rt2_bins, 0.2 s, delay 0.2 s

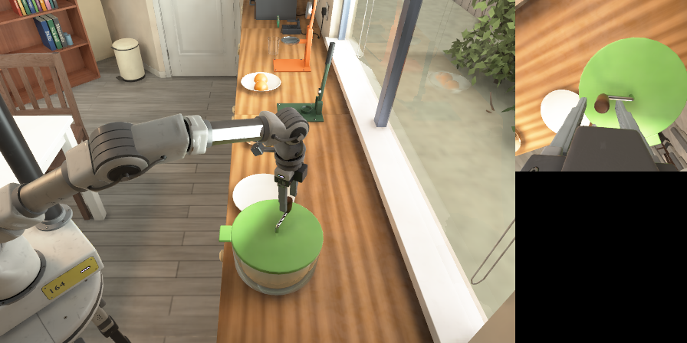R 330 590 1111, -2 9 -100, 25 -96 -9, 48. Camera 731 73 1786, -53 53 -66, 71 70 0

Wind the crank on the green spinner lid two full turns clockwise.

0 128 128 128 130 120 215 101
